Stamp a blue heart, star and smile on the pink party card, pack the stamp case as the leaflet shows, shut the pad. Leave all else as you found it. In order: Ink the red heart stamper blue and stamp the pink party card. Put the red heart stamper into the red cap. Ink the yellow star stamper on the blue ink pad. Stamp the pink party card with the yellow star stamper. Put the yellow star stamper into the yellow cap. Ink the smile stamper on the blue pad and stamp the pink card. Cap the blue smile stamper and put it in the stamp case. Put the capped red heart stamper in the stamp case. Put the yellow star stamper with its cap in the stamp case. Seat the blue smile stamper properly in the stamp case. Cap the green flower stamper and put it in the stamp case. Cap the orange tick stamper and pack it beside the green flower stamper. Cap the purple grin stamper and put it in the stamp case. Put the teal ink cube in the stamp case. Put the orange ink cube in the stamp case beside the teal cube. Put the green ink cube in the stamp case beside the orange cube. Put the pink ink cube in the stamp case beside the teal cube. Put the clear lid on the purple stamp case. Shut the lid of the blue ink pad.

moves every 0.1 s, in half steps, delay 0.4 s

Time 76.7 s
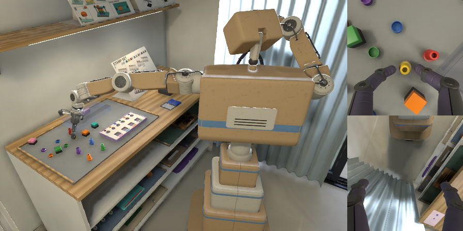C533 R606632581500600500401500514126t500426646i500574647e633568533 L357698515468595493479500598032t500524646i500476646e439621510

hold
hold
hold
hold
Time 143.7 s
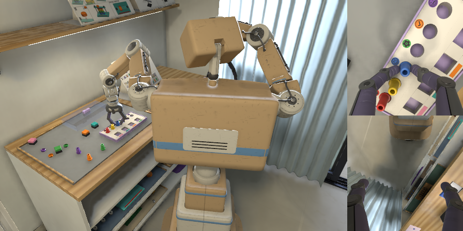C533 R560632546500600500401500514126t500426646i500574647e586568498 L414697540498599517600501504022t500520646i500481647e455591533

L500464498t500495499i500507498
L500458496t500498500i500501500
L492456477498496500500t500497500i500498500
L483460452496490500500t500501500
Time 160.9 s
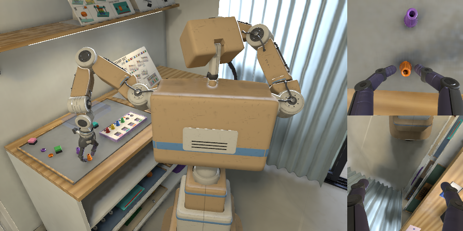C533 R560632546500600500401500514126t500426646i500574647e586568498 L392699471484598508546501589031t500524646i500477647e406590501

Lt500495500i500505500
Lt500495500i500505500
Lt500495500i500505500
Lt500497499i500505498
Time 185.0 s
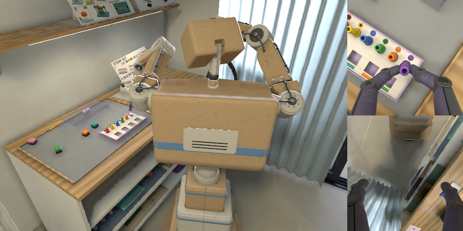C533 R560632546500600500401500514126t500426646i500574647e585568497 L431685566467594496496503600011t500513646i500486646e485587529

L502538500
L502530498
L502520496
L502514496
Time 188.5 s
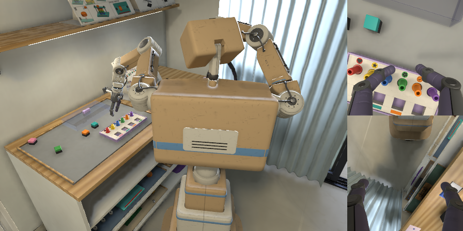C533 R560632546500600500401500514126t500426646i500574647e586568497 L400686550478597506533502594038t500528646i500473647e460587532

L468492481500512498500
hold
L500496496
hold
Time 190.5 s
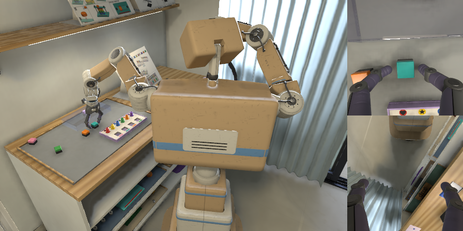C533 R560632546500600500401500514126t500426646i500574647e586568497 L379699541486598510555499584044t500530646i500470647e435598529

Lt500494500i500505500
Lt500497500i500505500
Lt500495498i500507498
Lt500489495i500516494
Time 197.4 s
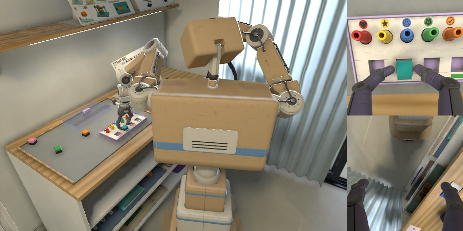C533 R560632546500600500401500514126t500426646i500574647e586568497 L425692531485598510554500584035t500525646i500474646e476588531

L397486467495494491500t500502500i500498500e385494488
L397486463495494491500t500502500i500498500
L394488471495494493500t500503500i500497500
L394488477497494494500
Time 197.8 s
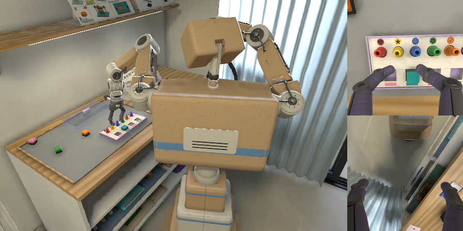C533 R560632546500600500401500514126t500426646i500574647e586568497 L407687529491599506551499586039t500528646i500472646e460584531

L396488479497496494500t500502500i500498500
L415490483497496494500
L439492488498496496500i500499500
L467492493
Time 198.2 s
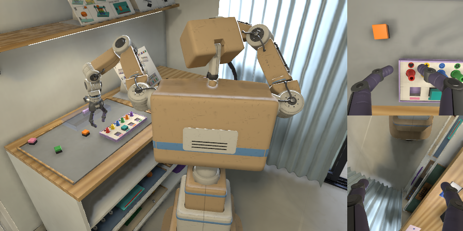C533 R560632546500600500401500514126t500426646i500574647e586568497 L387686524497600502548500588044t500531646i500470647e436585525

hold
L500496498
hold
hold
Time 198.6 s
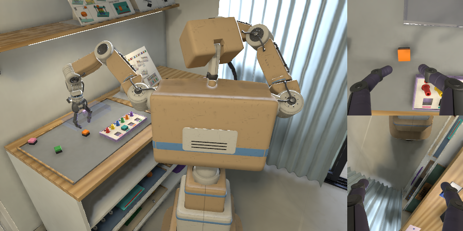C533 R560632546500600500401500514126t500426646i500574647e586568498 L372685522501600500546500589046t500532646i500469647e422588517

L500512500
L500530500
L500542500
L500550500
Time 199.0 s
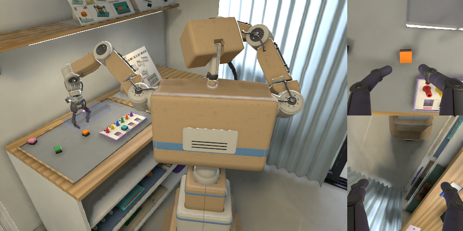C533 R560632546500600500401500514126t500426646i500574647e586568498 L372685522500600500546500589046t500532646i500469647e422588517

L500544500
L502528498
L502514496
L502504498
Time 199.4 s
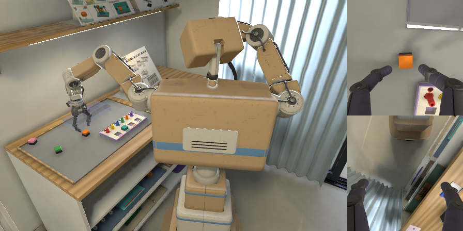C533 R560632546500600500401500514126t500426646i500574647e586568497 L372694522500600500546500589046t500532646i500469647e419595518

hold
Lt500498500i500502500
Lt500495500i500505500
hold
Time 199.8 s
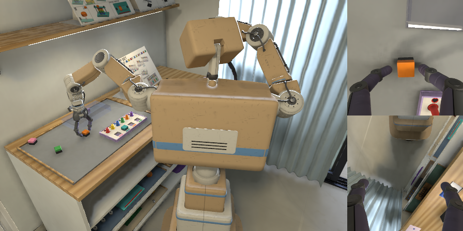C533 R560632546500600500401500514126t500426646i500574647e586568497 L372699522500600500546500589046t500532646i500469647e419598519

Lt500495500i500505500
Lt500495500i500505500
Lt500495500i500505500
Lt500495500i500505500
Lt500495500i500505500
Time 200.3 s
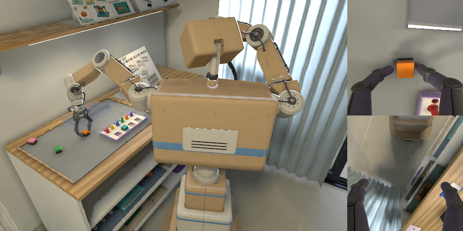C533 R560632546500600500401500514126t500426646i500574647e586568497 L372699522500600500546500589037t500527646i500473646e419598519

Lt500501500i500501500
Lt500496499i500507498
Lt500489496i500516494
Lt500483493i500524490
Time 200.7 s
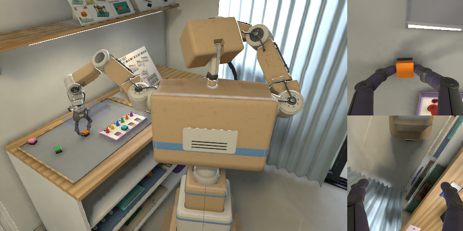C533 R560632546500600500401500514126t500426646i500574647e586568498 L372699522500600500546500589027t500522646i500478647e419598519

hold
Lt500484494i500523491
hold
hold
hold
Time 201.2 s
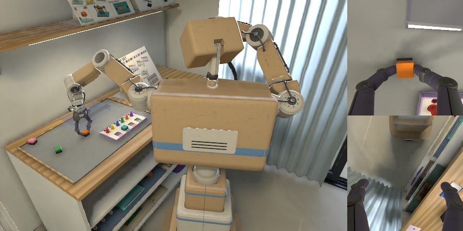C533 R560632546500600500401500514126t500426646i500574647e586568497 L372699522500600500546500589024t500520645i500480646e419598519

hold
L502496498
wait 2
L504476498e502484496
L508458501e510470497
L530450505
L551452513498502500500
L574464522498504500500
L590480527500504500500
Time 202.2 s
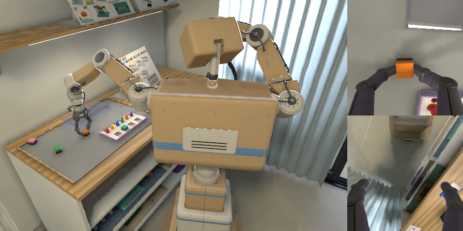C533 R560632546500600500401500514126t500426646i500574647e586568497 L372696523500600501546499589024t500520645i500479646e420594519

L592490526500504500500
L596492528498504498500
L596492528498504498500e577482518
L596490528500504498500
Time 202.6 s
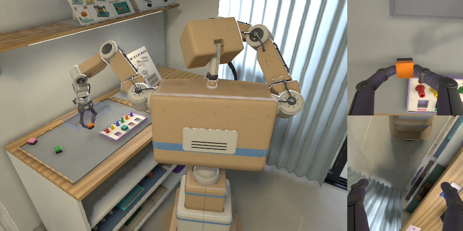C533 R560632546500600500401500514126t500426646i500574647e586568497 L384688527499600500548500588024t500520645i500479646e434587525

L596490528500504498500
L594490528500504500500
L590490527500504500500
L584492525500504498500
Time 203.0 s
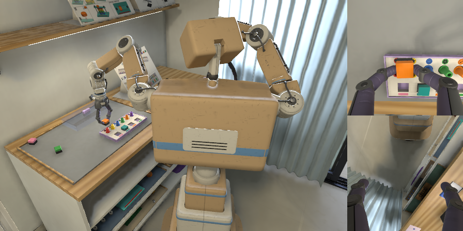C533 R560632546500600500401500514126t500426646i500574647e586568497 L407686534500600500551500586024t500520645i500479646e452583529

L566494519
L543494510500502500500
L524494504
hold
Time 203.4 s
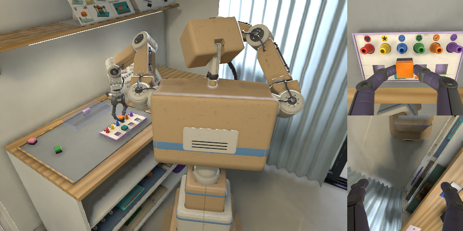C533 R560632546500600500401500514126t500426646i500574647e586568497 L425685540499600500553500585024t500520645i500479646e470581529

L502496498500500498500
hold
L500500498498500500500e492500501
L500514500488500497500
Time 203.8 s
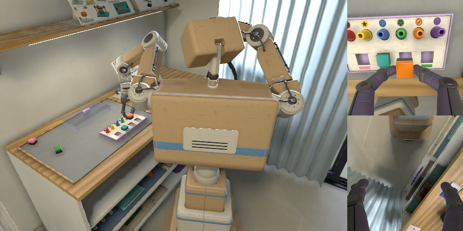C533 R560632546500600500401500514126t500426646i500574647e586568497 L433685542499600500554500584024t500520645i500479646e476581528

L500528504478500496500
L500536504478500496500
L500532502484498496500
L500522498
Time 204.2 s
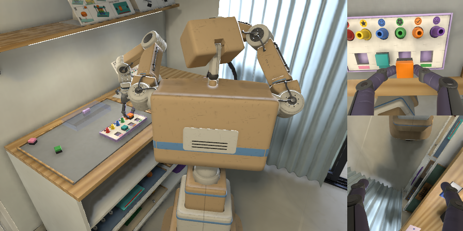C533 R560632546500600500401500514126t500426646i500574647e586568497 L433685542500600498554501584024t500520645i500479646e473581529

L502512498498500500500
L502506498
L502500500502500500500
L500498500506500501500
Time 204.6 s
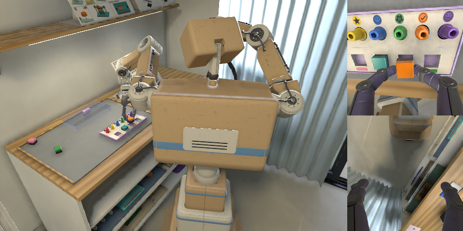C533 R560632546500600500401500514126t500426646i500574647e586568497 L433693543504599484553512584024t500520645i500479646e469589533

L500498500510500503500
L502498496514500503500
L503500492518500504500
L503504492518500504500
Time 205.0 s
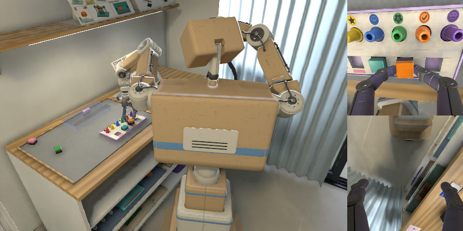C533 R560632546500600500401500514126t500426646i500574647e586568497 L433695543504599485553511584024t500520645i500479646e469590533

L503506494514500503500
L503506494508500503500
L502506496
L502504496
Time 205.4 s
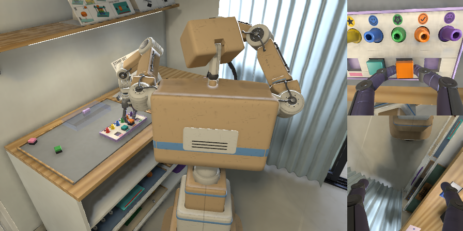C533 R560632546500600500401500514126t500426646i500574647e586568497 L433695543501600495553503585024t500520645i500479646e472589532

L500502498
hold
hold
hold
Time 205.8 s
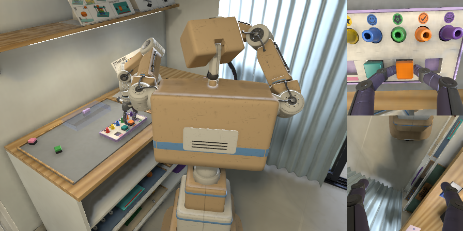C533 R560632546500600500401500514126t500426646i500574647e586568497 L433698543500600500553500585024t500520645i500479646e472590533

L500498498
hold
hold
hold
L502496498
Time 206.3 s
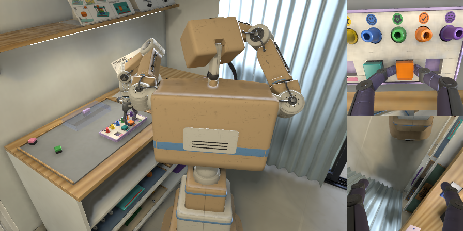C533 R560632546500600500401500514126t500426646i500574647e586568497 L433698543500600500553500585024t500520645i500479646e472590533

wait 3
Lt500489496i500517494
Lt500497499i500505499
Lt500501500i500499500
Lt500503500i500497500
hold
hold
L500494496
L500484496i500499500
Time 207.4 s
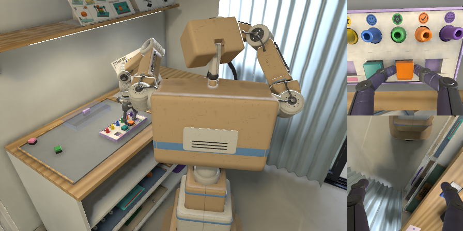C533 R560632546500600500401500514126t500426646i500574647e586568497 L433697543500600500553500585028t500522646i500477646e473590533

L500472496t500501500
L495460493
L479458488500502500500t500503500i500498500
L446468474502508502500
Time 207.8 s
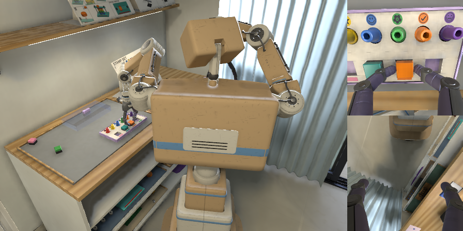C533 R560632546500600500401500514126t500426646i500574647e586568497 L433696543500600500553500585030t500523645i500476646e473589532

L418480459504512504500i500498500
L407490448504512504500
L410494440504512504500t500502500i500498500
L415492431504512504500e419500490
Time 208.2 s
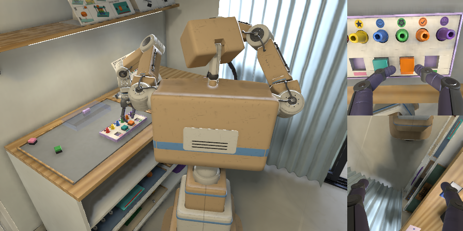C533 R560632546500600500401500514126t500426646i500574647e586568497 L427689540499600501555500583034t500526645i500475646e470584530

L419492427504512504500e417498483
L421492428504514504500e418504479
L417492427504514504500t500501500i500499500e416508475
L415492431504512504500e415508467
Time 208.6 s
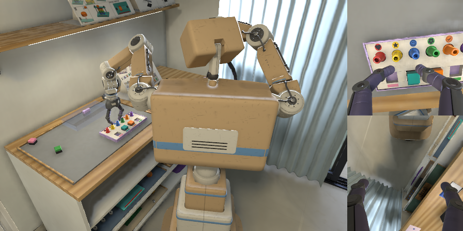C533 R560632546500600500401500514126t500426646i500574647e586568497 L407688528497600504563499578038t500528645i500473646e452584530

L412492433503512506500t500502500i500498500e416510459
L414492435503512506500
L414492437504512504500i500498500
L414492437504512504500
